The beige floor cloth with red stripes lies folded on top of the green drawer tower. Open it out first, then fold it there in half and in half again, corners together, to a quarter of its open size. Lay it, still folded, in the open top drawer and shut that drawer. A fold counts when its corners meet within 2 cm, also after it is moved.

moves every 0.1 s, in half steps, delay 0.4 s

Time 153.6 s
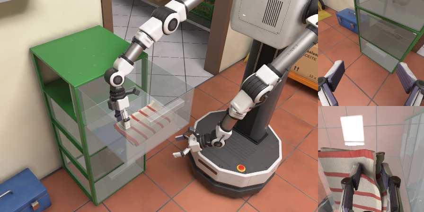C542 R473727473515596477434527570040e514631530 L532775484412546514515499599096e607676477

R511496495500500500494
R509498496
R509496496500500500491
R510498498500500500491
R509496499500500500493
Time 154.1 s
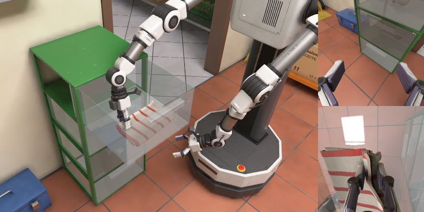C542 R474726472515596477434527570020e514629529 L532775484412546514515499599096e607676477

R506494501500500500493
R504490502500500500494
R504492502500500500494
R504494502498500501494
hold
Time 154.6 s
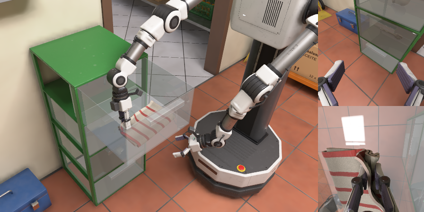C542 R476725470515596477434527570012e515628528 L532775484412546514515499599096e607676477

hold
hold
hold
hold
R506490501
